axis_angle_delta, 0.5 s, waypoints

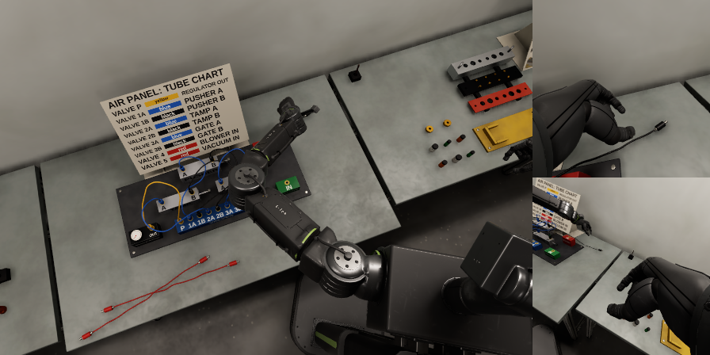R 433 -219 380, -24 35 -91, 82 57 0, 15, tips 13 20 105, 13 58 105, 6 37 62, -8 34 55, -18 33 50. L 642 371 142, 34 -32 -88, -74 -67 -4, 14, tips 12 -20 104, 13 -58 105, 6 -36 62, -8 -34 55, -18 -33 50. Base. Camera -24 353 1220, 34 7 -94, 18 -98 -1

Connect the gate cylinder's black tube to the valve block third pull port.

right position: 0.0 0.0 0.0; rotation: 0.65 0.70 0.29 0.1; gripper: 1.4; thumb: 0.0 0.1 0.0; index: 0.0 0.0 0.0; middle: 0.0 0.0 0.0; ring: 0.0 0.0 0.0; little: 0.0 0.0 0.0
left position: 4.2 -2.3 -8.9; rotation: -0.61 -0.64 0.46 19.7; thumb: 0.0 0.0 0.0; index: 0.0 0.0 0.0; middle: 0.0 0.0 0.0; ring: 0.0 0.0 0.0; little: 0.0 0.0 -0.1
base: 0.0 0.0 0.0
